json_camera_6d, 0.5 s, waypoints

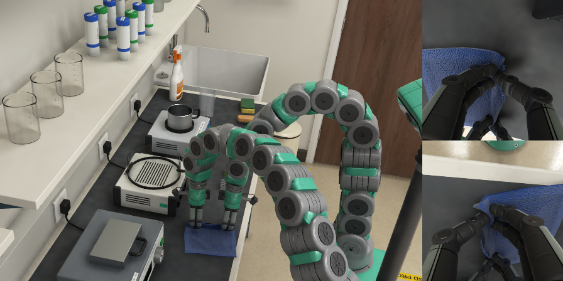R 53 290 1702, -15 90 41, -3 41 -91, 0, tips 0 -12 145, 12 3 147, -12 3 147. L -52 281 1703, -6 91 41, 4 -41 91, 0, tips 0 10 145, 12 -2 146, -12 -3 147. Camera 1170, 7 -84 -53
{"right": {"position": [0.053, 0.290, 1.702], "rotation": [0.988, 0.150, 0.035, -0.030, 0.410, -0.911], "gripper": 0.000, "thumb": [0.000, -0.012, 0.145], "index": [0.012, 0.003, 0.147], "middle": [-0.012, 0.003, 0.147]}, "left": {"position": [-0.052, 0.281, 1.703], "rotation": [-0.998, -0.067, 0.012, 0.039, -0.412, 0.910], "gripper": 0.000, "thumb": [0.000, 0.010, 0.145], "index": [0.012, -0.002, 0.146], "middle": [-0.012, -0.003, 0.147]}}

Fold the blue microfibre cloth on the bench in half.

{"right": {"position": [0.054, 0.270, 1.661], "rotation": [0.989, 0.146, 0.036, -0.034, 0.450, -0.892], "gripper": 0.000, "thumb": [0.000, 0.021, 0.125], "index": [0.012, -0.021, 0.132], "middle": [-0.012, -0.023, 0.131]}, "left": {"position": [-0.051, 0.259, 1.663], "rotation": [-0.997, -0.074, 0.011, 0.043, -0.447, 0.894], "gripper": 0.001, "thumb": [0.000, -0.021, 0.125], "index": [0.012, 0.022, 0.132], "middle": [-0.012, 0.023, 0.132]}}
